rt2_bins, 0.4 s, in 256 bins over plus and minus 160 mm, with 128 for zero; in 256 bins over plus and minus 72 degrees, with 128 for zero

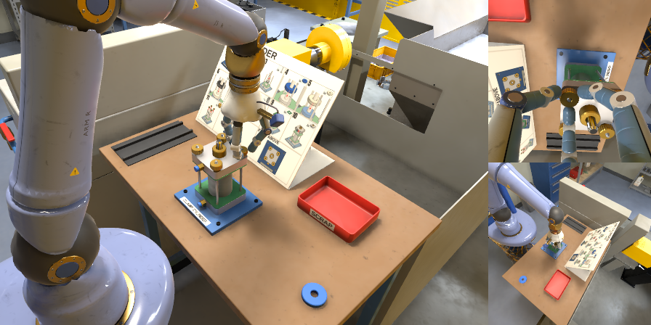R 464 21 168, 0 0 -100, -85 53 0, 26, tips 0 -21 145, 18 10 145, -20 11 146. Base. Camera 1 -407 646, 57 52 -64, 69 -72 3

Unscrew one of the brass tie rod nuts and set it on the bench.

0 128 128 128 128 128 57 202 128 127 129 130 129 129 128 129 129 128 128 128
